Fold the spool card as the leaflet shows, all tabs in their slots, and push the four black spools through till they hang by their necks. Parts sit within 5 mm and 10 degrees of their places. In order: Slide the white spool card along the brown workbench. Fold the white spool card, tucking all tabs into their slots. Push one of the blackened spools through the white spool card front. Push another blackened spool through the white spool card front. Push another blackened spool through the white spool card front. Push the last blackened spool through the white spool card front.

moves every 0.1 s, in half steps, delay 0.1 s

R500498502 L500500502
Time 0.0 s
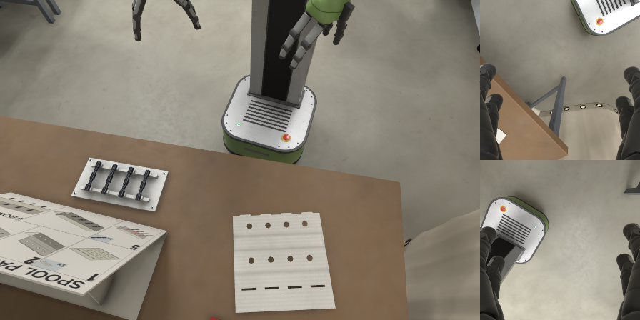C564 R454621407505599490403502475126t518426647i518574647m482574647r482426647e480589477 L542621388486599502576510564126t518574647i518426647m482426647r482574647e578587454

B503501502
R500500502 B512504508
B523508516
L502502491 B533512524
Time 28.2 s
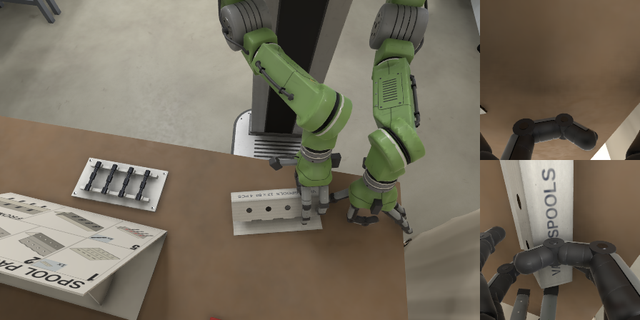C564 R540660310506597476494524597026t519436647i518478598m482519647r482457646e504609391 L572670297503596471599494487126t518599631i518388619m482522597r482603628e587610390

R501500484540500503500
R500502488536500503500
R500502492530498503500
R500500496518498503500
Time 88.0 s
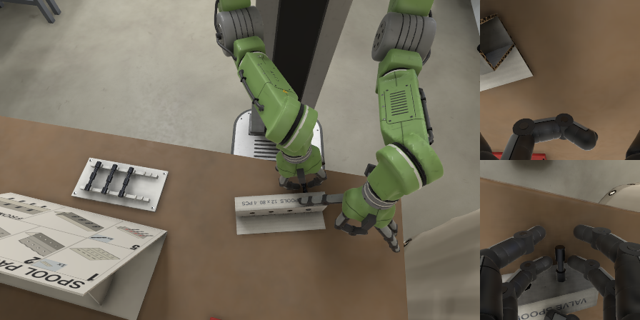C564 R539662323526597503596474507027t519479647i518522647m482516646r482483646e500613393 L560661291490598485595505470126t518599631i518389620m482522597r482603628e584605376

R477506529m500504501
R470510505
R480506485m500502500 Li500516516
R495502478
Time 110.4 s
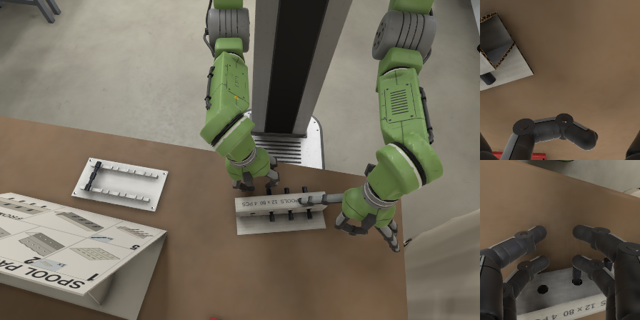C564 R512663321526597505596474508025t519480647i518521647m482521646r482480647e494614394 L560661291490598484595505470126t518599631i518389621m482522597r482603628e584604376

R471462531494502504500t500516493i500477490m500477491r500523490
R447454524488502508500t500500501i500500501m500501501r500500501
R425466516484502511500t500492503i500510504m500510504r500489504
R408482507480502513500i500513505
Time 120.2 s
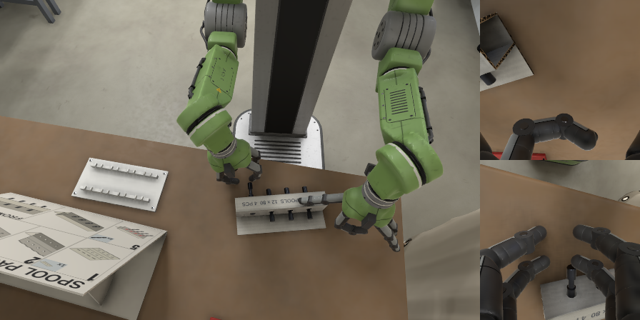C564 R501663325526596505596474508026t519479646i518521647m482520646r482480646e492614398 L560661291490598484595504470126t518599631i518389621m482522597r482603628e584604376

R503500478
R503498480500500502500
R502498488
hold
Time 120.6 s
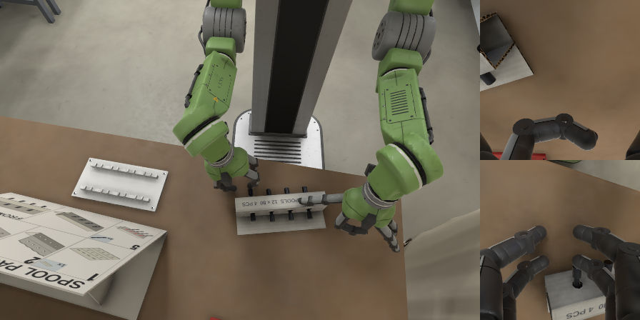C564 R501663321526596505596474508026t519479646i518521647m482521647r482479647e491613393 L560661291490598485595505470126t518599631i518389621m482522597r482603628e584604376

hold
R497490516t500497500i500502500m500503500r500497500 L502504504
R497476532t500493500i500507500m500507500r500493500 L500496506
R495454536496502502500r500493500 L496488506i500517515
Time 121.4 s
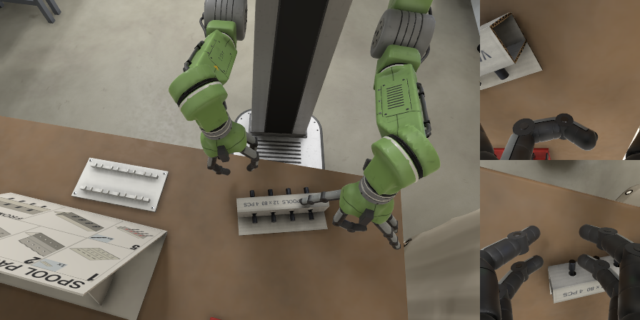C564 R498650328522597496597478509039t519472647i518528647m482528647r482472647e492611404 L559657292493598484595502470126t518599631i518402633m482522597r482603628e583603376

R481450529474504511500e508494562 L524456515i500495496e502496504
R485460524480502507500 L535448523i500490492
R489472516486502506500 L541442525i500491492
R496486508492502504500 L535448521i500494495
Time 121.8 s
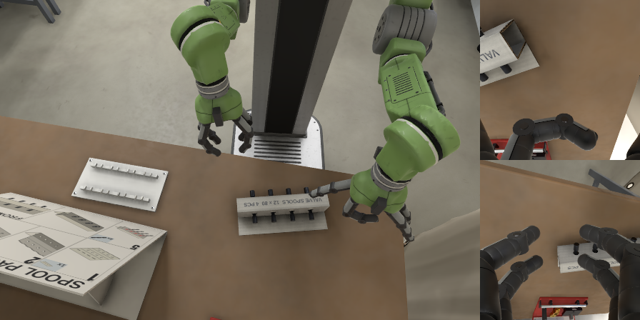C564 R494639334514596477599487509040t519472647i518528647m482528647r482472647e494611418 L563648295494598483595500470126t518598631i518403633m482522597r482603628e585602379

L525462517
R500500500 L514480508
hold
L502498502
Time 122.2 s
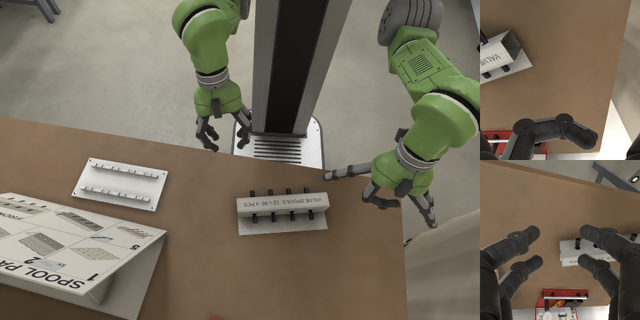C564 R493637334513595473599489509040t519472647i518528647m482528647r482472647e494611420 L569639298494598483595500469126t518599631i518397628m482522597r482603628e587600382

hold
hold
hold
R500500504
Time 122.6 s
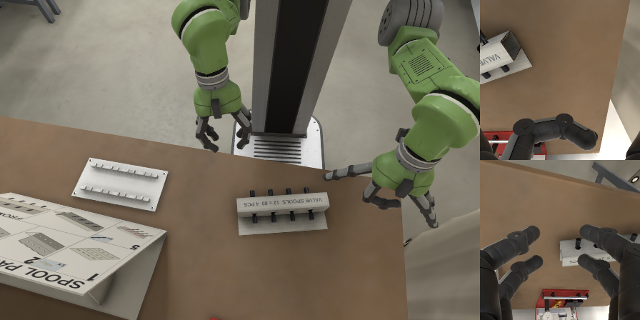C564 R493638334513595473599489509040t519472647i518528647m482528647r482472647e494611420 L569639298494598483595500470126t518599631i518397628m482522597r482603628e587600382

hold
hold
hold
hold
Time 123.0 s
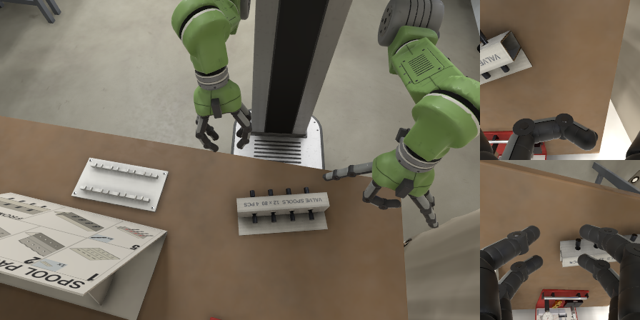C564 R493638334513595473599489509040t519472647i518528647m482528647r482472647e494611420 L569639299495598483595500470126t518599631i518397628m482522597r482603628e587600382

hold
hold
hold
hold
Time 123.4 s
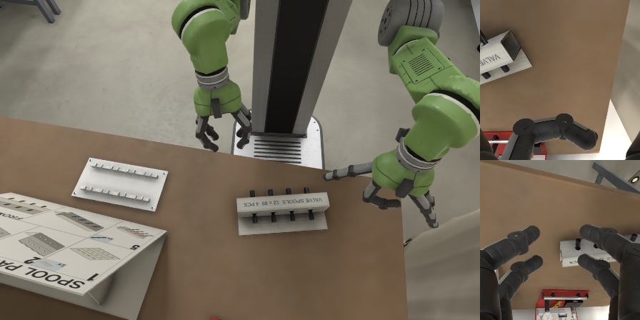C564 R493638334513595473599489509040t519472647i518528647m482528647r482472647e494611420 L569639299495598483595500470126t518599631i518397628m482522597r482603628e587600382

hold
hold
hold
hold
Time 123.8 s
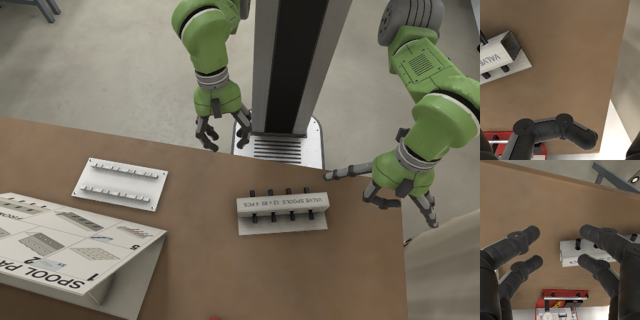C564 R493638334513595473599489509040t519472647i518528647m482528647r482472647e494611420 L569639299495598483595500470126t518599631i518397628m482522597r482603628e587600382

done
